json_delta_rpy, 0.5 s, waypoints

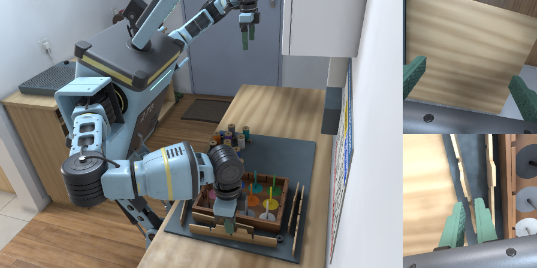R 513 -393 64, 1 0 -100, -5 100 0, 15. L 401 344 308, 0 0 -100, 0 100 0, 110. Base. Camera 700 -957 751, -33 77 -55, 94 33 -9

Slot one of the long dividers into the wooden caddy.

{"right": {"position": {"x": 0.3, "y": -0.1, "z": -23.0}, "rotation": {"roll": 0.0, "pitch": -0.1, "yaw": 0.0}}, "left": {"position": {"x": 0.1, "y": -0.1, "z": 0.0}}}
